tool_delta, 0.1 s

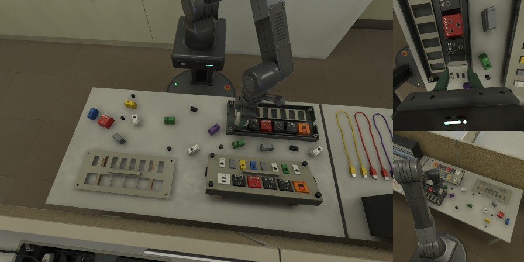R 162 632 344, -1 100 0, -14 0 -99, 44. Base. Camera 1430, -2 91 42, 100 2 0

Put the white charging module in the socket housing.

R508502516500501496488 B500500500
